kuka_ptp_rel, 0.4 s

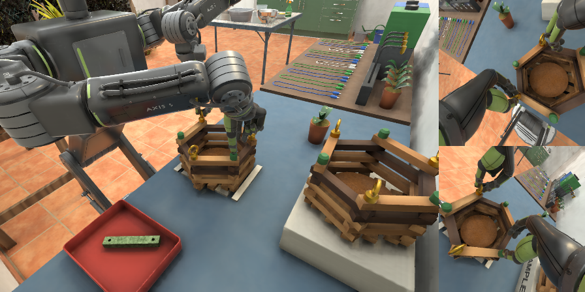R joints 93 15 -86 60 120 -76 -59, 541 3 148, 0 -1 -100, -19 98 -1, 34, tips 15 22 125, 24 71 126, 7 72 126, -10 40 66, -21 39 60. L joints 117 25 -105 115 101 -92 145, 380 72 152, -18 -29 -94, -48 -81 34, 3, tips 15 -37 124, 24 -53 126, 7 -56 126, -10 -40 65, -21 -39 59. Torso joints 392. Base. Camera 758 -379 482, -45 64 -62, 83 56 -3

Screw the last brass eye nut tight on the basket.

R: GRIP(32.6)
L: PTP_REL {A1 -1.99, A2 4.11, A3 2.46, A4 2.95, A5 -7.78, A6 5.02, A7 -32.42}
L: GRIP(0.0)
L: SET_thumb({thumb_x 0.1, thumb_y -3.8, thumb_z -1.7})
L: SET_index({index_x 0.1, index_y 1.9, index_z -1.5})
L: SET_middle({middle_x -0.6, middle_y 1.1, middle_z -0.4})
L: SET_ring({ring_x 0.1, ring_y 0.1, ring_z -2.7})
L: SET_little({little_x 0.2, little_y 0.0, little_z -2.7})
